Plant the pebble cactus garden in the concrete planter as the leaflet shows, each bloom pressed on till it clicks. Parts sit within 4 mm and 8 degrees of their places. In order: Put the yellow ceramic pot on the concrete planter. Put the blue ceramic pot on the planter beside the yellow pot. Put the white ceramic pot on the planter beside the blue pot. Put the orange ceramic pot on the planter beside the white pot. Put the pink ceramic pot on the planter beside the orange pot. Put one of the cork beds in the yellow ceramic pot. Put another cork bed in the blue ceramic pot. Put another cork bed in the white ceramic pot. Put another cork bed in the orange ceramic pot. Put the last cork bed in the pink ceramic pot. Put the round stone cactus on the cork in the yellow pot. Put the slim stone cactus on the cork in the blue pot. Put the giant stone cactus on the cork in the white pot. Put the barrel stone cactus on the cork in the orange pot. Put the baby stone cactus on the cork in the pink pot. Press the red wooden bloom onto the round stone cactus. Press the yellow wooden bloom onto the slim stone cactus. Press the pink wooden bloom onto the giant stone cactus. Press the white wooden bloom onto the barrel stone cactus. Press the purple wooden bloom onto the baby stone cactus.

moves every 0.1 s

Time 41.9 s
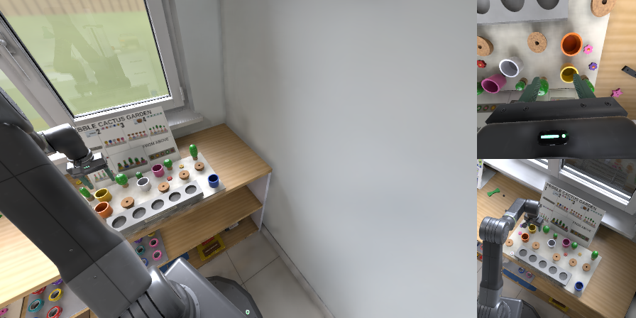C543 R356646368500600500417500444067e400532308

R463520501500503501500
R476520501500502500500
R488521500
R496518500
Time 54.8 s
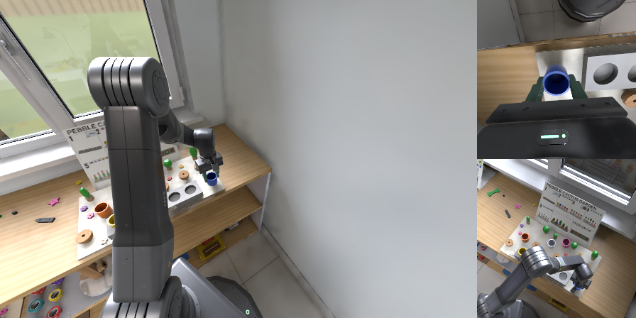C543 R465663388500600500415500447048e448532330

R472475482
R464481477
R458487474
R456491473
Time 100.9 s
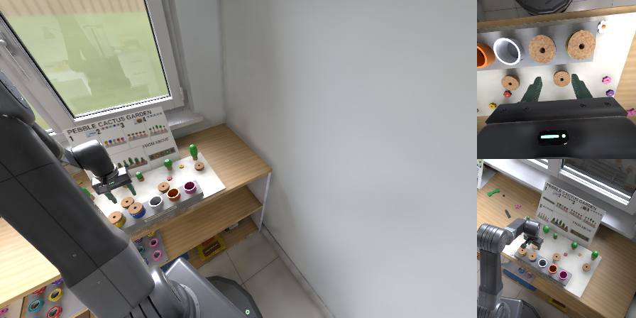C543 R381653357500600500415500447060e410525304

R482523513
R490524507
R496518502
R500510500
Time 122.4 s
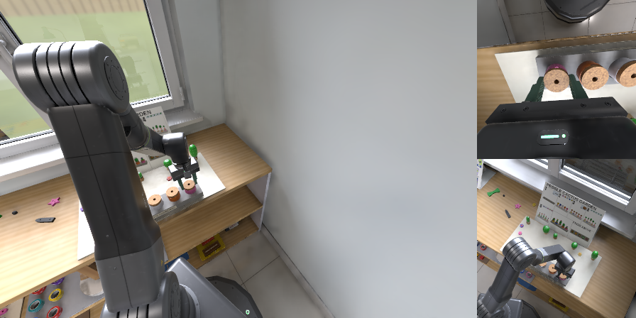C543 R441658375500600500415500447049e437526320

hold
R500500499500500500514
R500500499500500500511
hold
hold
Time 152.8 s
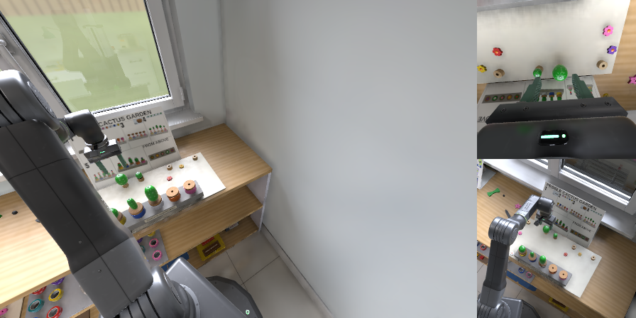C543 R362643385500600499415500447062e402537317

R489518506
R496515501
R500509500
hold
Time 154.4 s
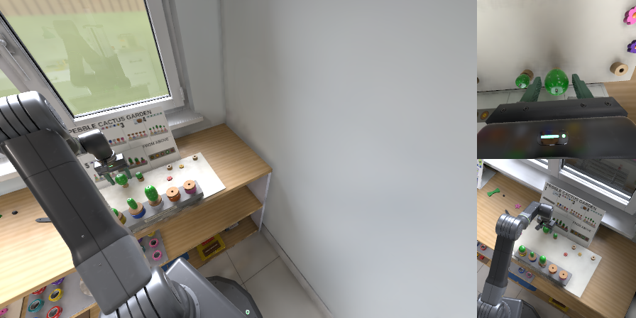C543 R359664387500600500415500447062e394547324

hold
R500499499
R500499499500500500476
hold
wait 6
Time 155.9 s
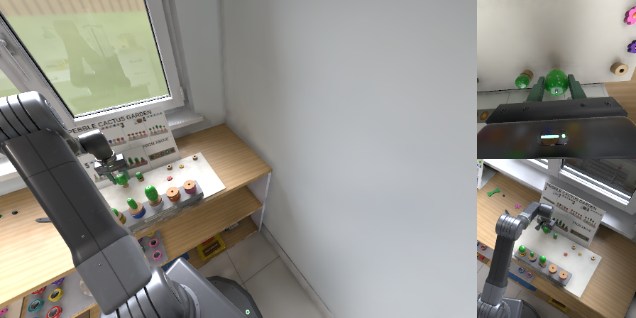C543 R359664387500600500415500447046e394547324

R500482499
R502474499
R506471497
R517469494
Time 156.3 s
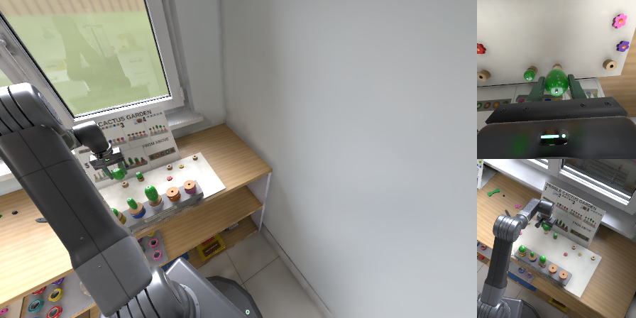C543 R361653386500600500415500447046e398542321

R530470490
R540471486
R545473484
R547474484
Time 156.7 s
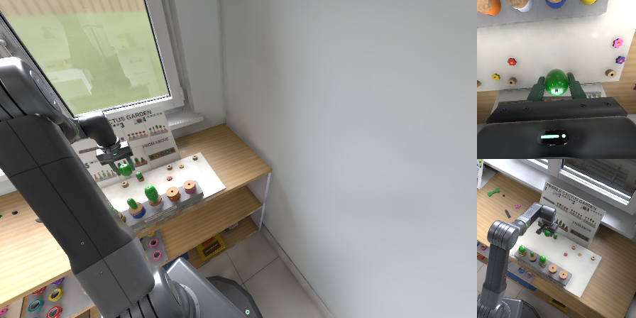C543 R379641381499600500415500447046e410530314

R547476484
R548477484
R549478484
R549480484
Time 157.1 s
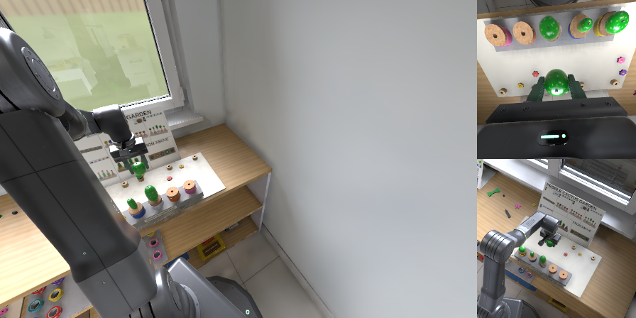C543 R400632374499600500415499447046e423520304

R549484484
R545492485
R540501486
R533511488
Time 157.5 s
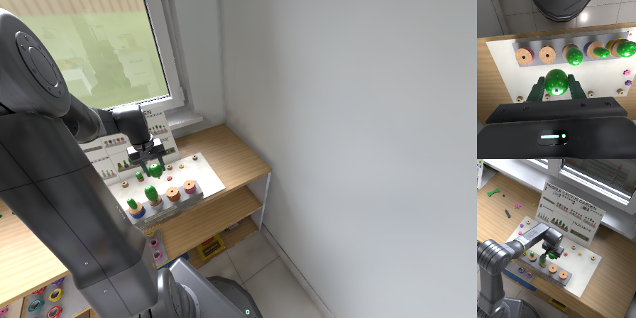C543 R418630368499600500415499447046e433516297

R527520491
R518528494
R511531496
R505524497
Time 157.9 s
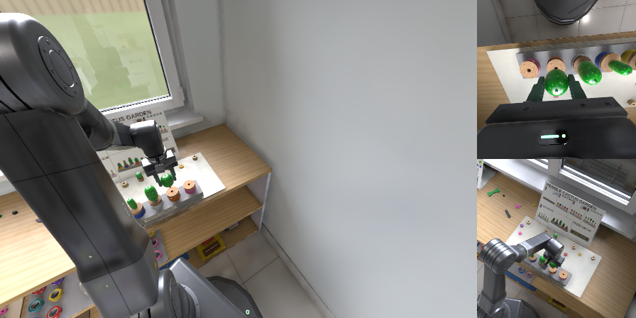C543 R425643366500600499415500447046e434517301

R502515498501500500500
R500507499
hold
hold
hold
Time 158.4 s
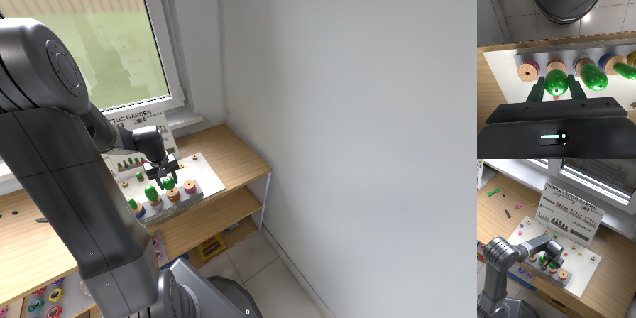C543 R426646366500600500415500447046e433518304

R500499499
R500501499
R500503498
R500504498
R500505499
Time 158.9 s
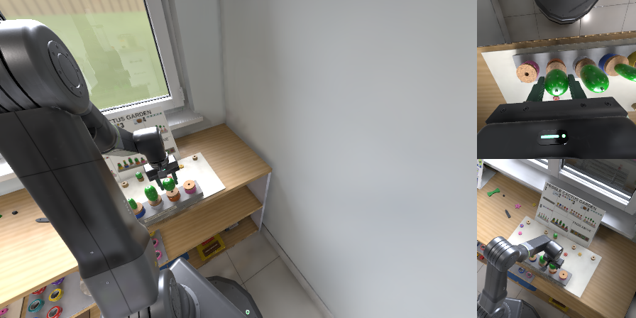C543 R426647366500600500415500447046e433519305

R500505499
R500505499
R500504499
R501504499
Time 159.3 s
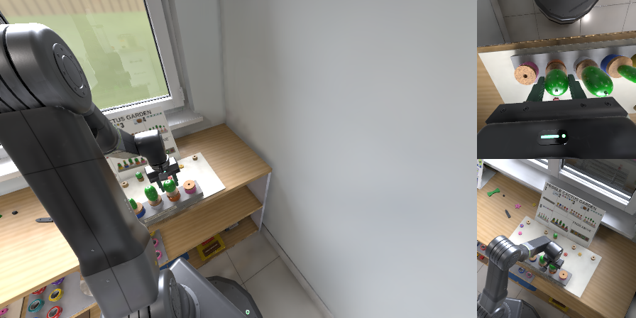C543 R425650366500600500415500447046e432520307

R501504499
R500504499
hold
R500500499
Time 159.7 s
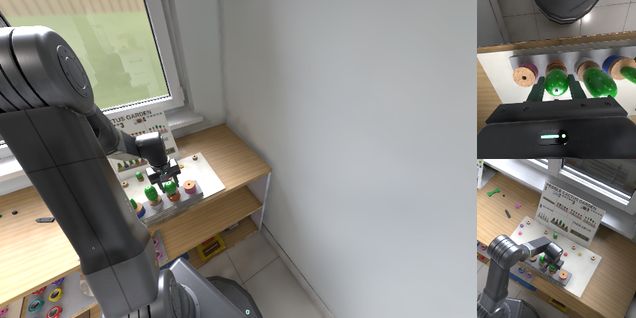C543 R426652366500600500415500447046e431520308

hold
R500499499
R500499499500500500515
R500499499500500500510
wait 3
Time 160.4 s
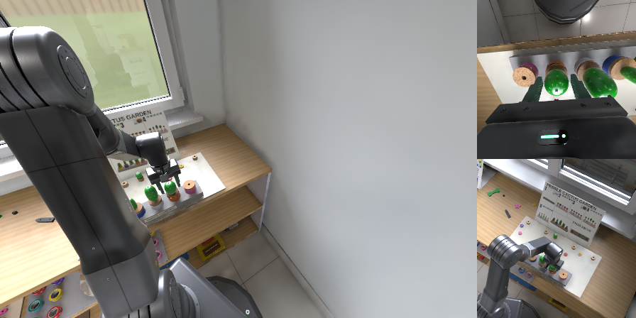C543 R426652366500600500415500447056e431521308

hold
R500499499
R500493499
R500484499
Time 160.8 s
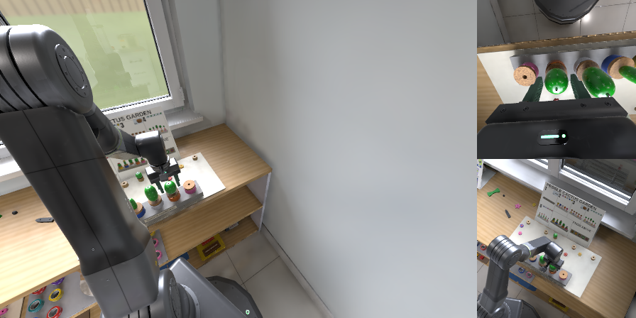C543 R426650366500600500415500447056e432520307

R500474499
R499468499
R496469501
R491473505
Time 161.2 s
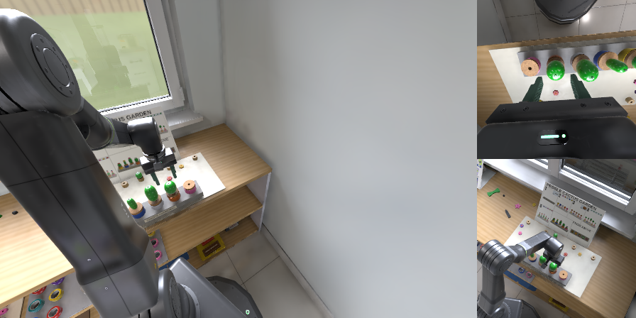C543 R424637366500600500415500447056e435516299

R481484511
R470495517
R462506522
R459513524500500500487
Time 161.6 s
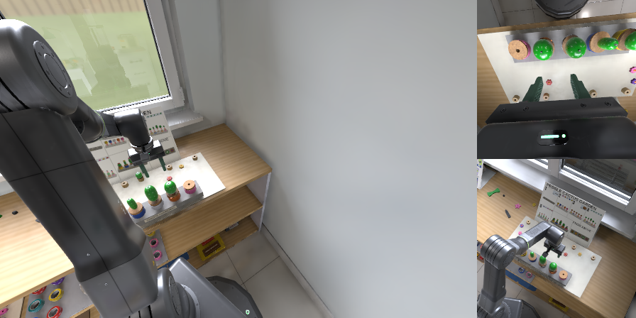C543 R411636375500600500415500447056e430519303

R458516525
R458516524
R458516524
R459516524
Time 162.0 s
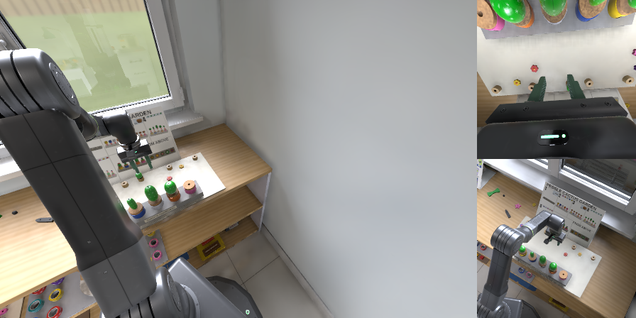C543 R392643386501600500415500447043e418528315

R459517524
R461518522
R468520518
R477521513
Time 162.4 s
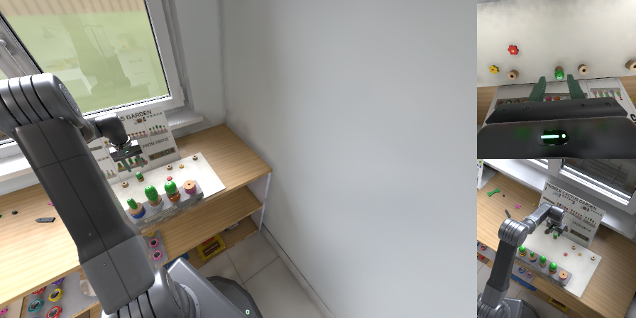C543 R378651394501600500415500447043e407539324

R488517507
R495512503
hold
R500501499
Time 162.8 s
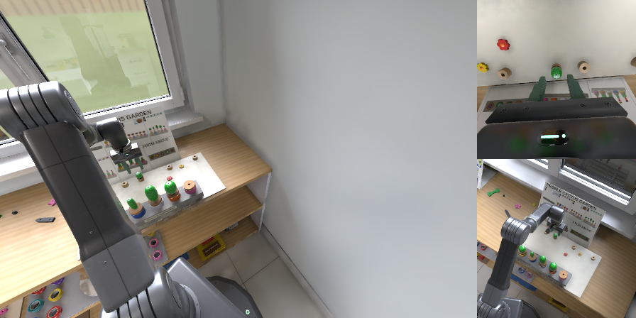C543 R374657397500600500415500447043e404544328

hold
hold
R500507499
R501515499
R501520499
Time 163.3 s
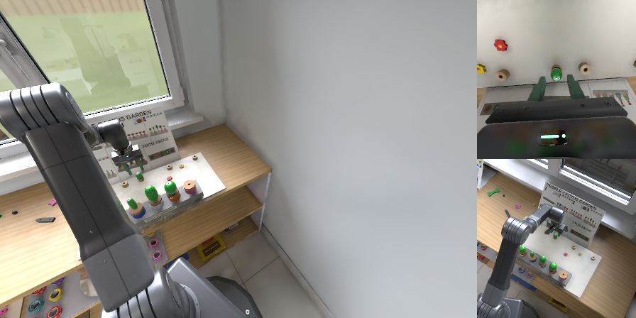C543 R375660397500600500415500447043e403545329

R500520499
R500516498
R500509499
hold
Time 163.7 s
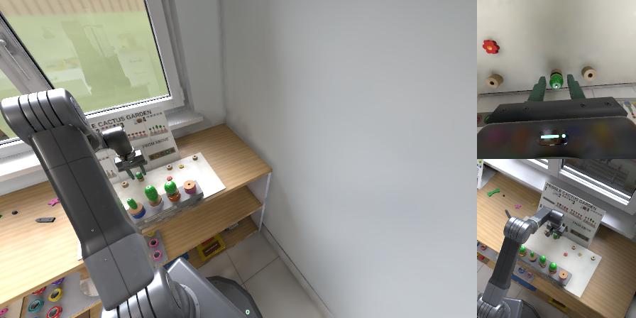C543 R375667397500600500415500447043e401548331

hold
R500499499500500500476
hold
hold
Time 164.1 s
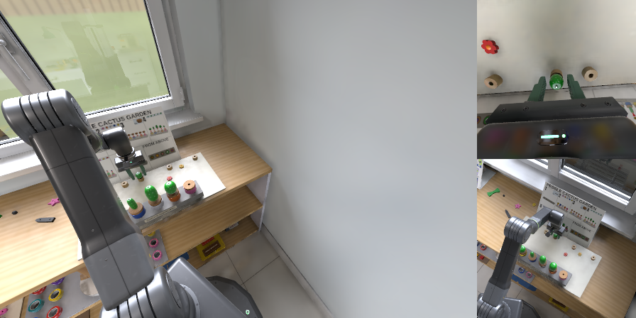C543 R374668397500600500415500447034e401549331

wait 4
R501499499500500500490
hold
hold
hold
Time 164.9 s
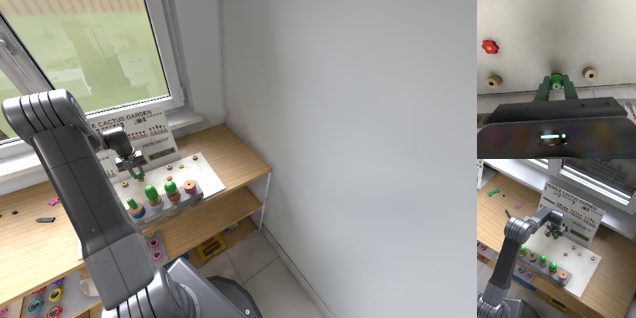C543 R375668397500600500415500447026e401549332

R500490499
R500482499
R501476498
R505473497
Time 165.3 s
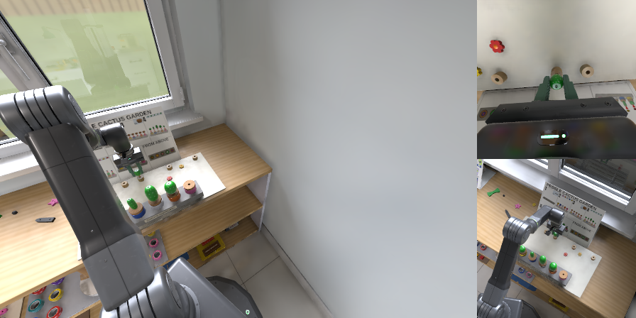C543 R375661397500600500415500447025e403545329

R517472494
R531475490
R542478486
R547480484
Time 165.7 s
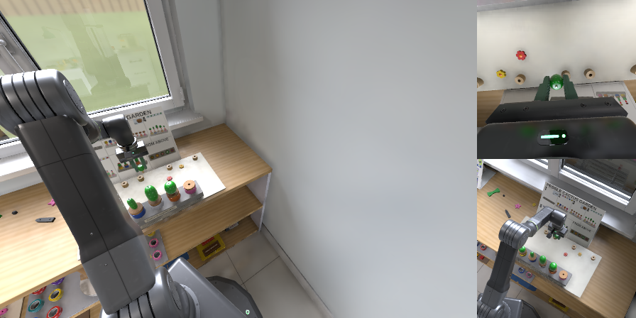C543 R387651393500600500415500447025e412536323

R550482483
R550483483
R550484483
R550485483
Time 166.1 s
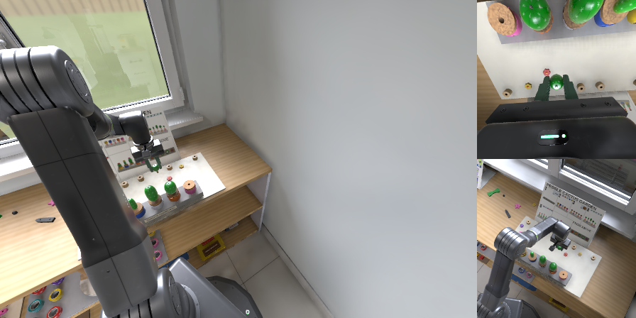C543 R408643386500600500415500447025e424526316

R551488483
R551491483
R548497483
R543503485
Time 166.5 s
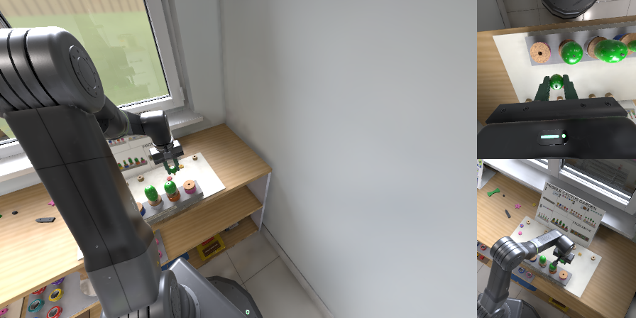C543 R428640380499600500415499447025e435520309

R534512489
R523518492
R512518495
R505513497
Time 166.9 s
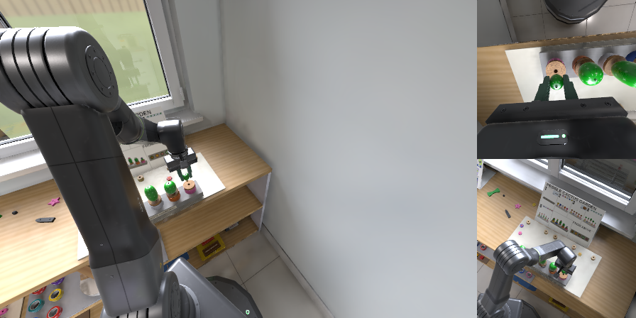C543 R441647375500600500415500447025e439521312

R501507498
hold
hold
hold
R500500499
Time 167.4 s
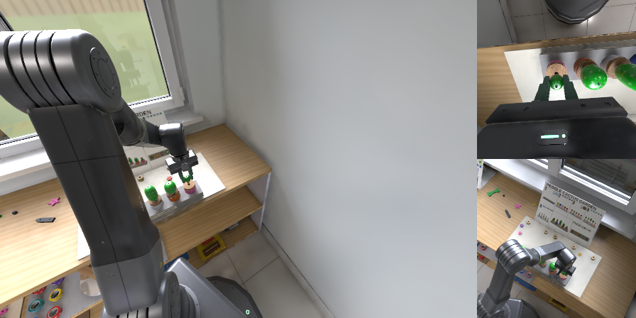C543 R442649375500600500415500447025e438522313

R500502499
R499504499
R499505499
R500505499
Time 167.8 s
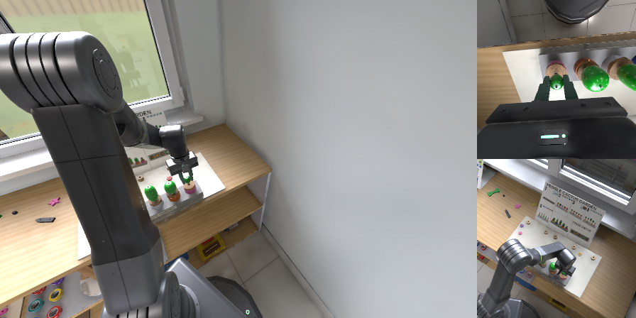C543 R441651375500600500415500447025e438522314

R500505499
R500505499
R500505499501500500500
R500505499
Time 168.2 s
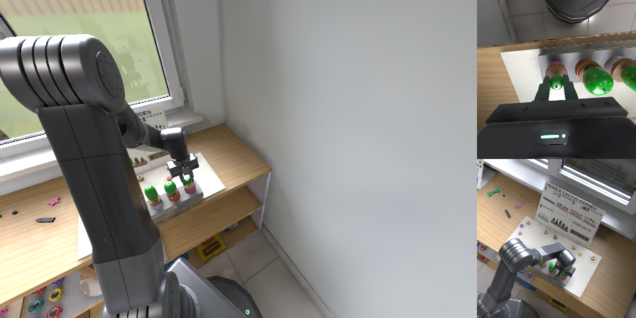C543 R442653375500600500415500447025e438523316

R500505499
R500504499
R500502499
hold
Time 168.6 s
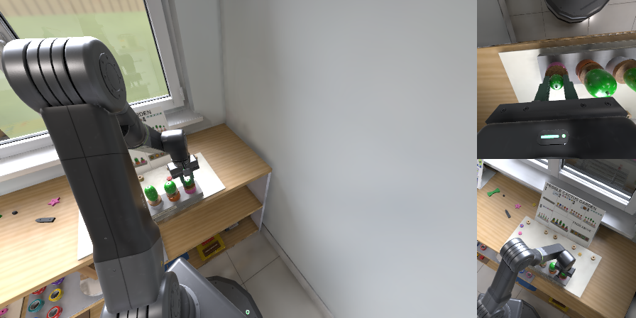C543 R442655375500600500415500447025e437524317

hold
R500500499500500500514
R500499499500500500512
hold
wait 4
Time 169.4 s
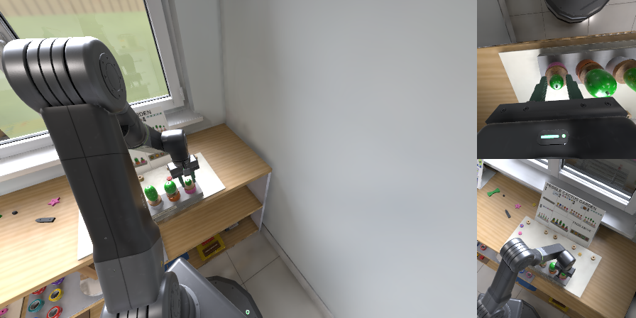C543 R442655375500600500415500447037e437524317

R499492499
R499484499
R500476498
R499472500
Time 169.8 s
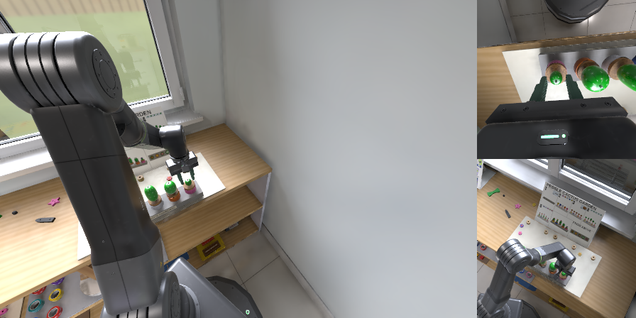C543 R441649375500600500415500447037e438522313

R492477505500498500500
R484489510500496500500
R474504517500494500500
R467515522500492500500
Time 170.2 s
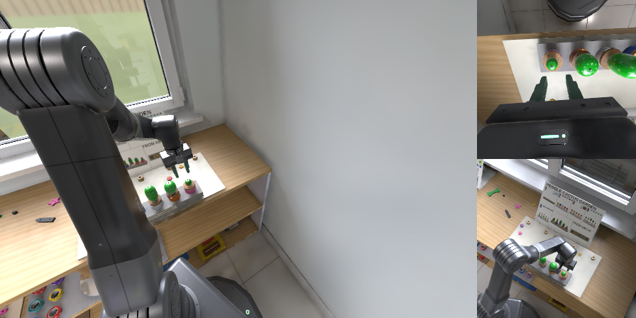C543 R437643379500600501417500444037e436522313

R464522524500490500500
R463525524500490500500
R464526524500490500500
R466527523501490501500
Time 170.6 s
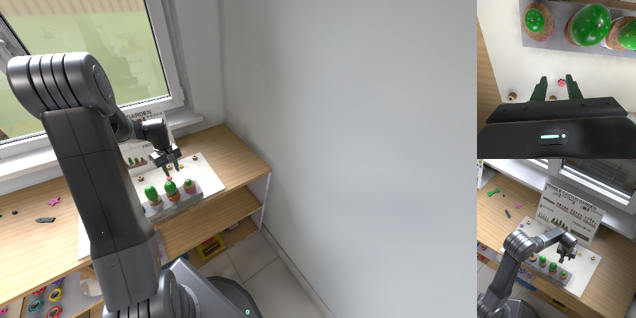C543 R421653390501600500427500432037e426532325

R472527519501492501500
R480525513500493500500
R490519506500495500500
R496513502
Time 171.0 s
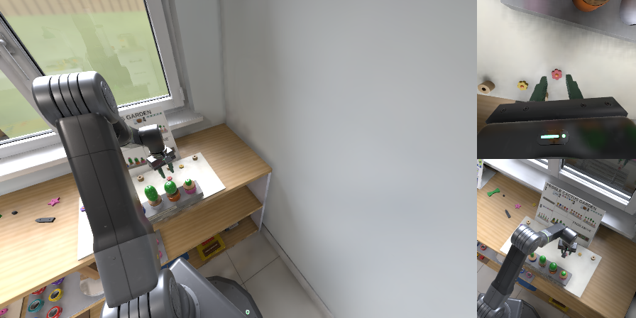C543 R410666397501600499436500423037e419541333

R499506500
hold
hold
hold
hold
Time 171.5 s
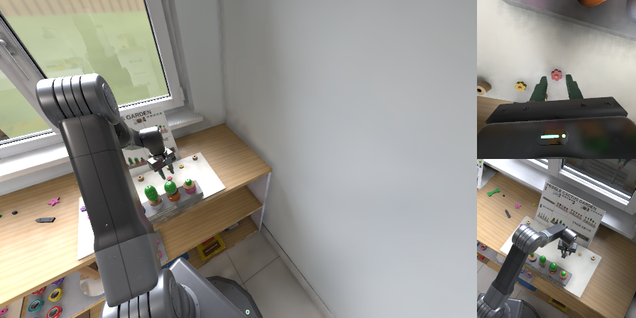C543 R409668398500600500436500423037e419542335

R500506498501499500500
R500513498
R500514499500499500500
R501510499
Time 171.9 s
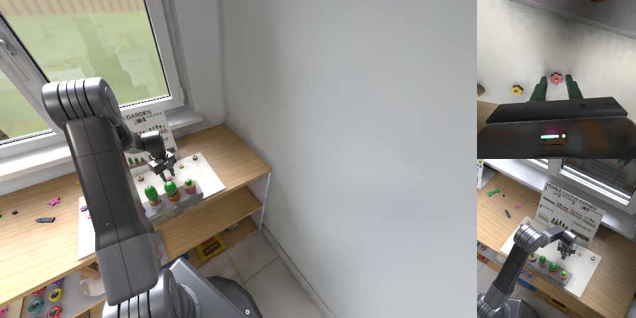C543 R409673398500600500437500422037e418544337

hold
R500500498
R500499499500500500476
hold
hold
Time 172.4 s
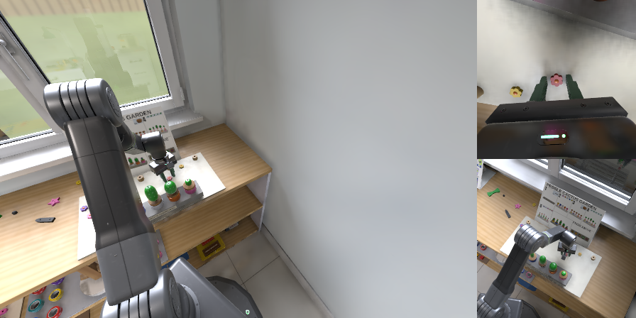C543 R410673398500600500437500422037e418545337

hold
hold
hold
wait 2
R500491498500500500490
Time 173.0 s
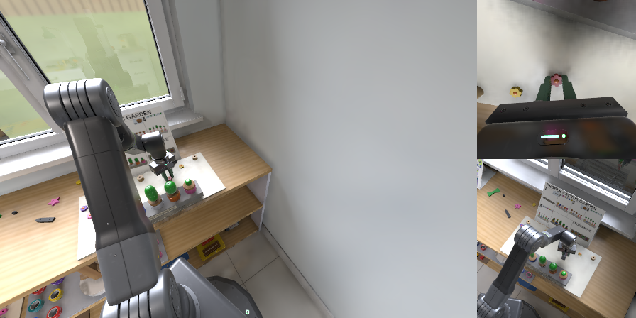C543 R410673398500600500437500422021e418545337

R499481497
R496470491500499500500
R493464484500498500500
R488462474500497500500
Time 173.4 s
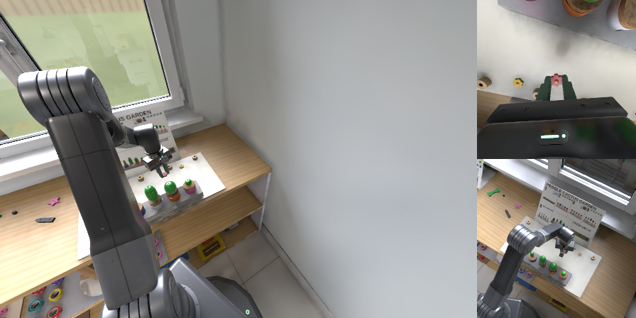C543 R408662394500600500438500421021e419537330

R484466466500496500500
R481471460500496500500
R479475457500496500500
R478480454500496500500
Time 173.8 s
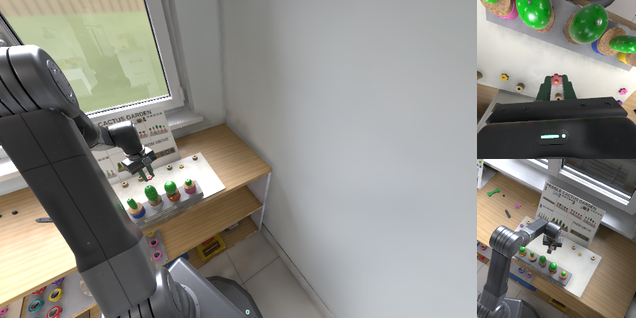C543 R398648375500600501444501417021e419526313

R477483453499496500500
R477485452499496501500
R477487452499496501500
R477489452500496500500
